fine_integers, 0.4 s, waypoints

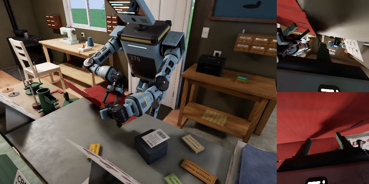R 468 -10 818, 75 12 -65, -16 99 0, 83. L 604 75 874, -22 -90 -37, 97 -25 3, 0. Base. Camera 1112 695 1424, -72 -50 -48, -58 81 2
46784,-1014,81793,-1795,22668,839,8299,60354,7498,87419,17043,12904,-11320,0,0,0,0

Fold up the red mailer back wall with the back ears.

46677,-1256,80327,-1813,23036,778,8300,60703,7616,87260,16984,13207,-11430,0,1,6,4
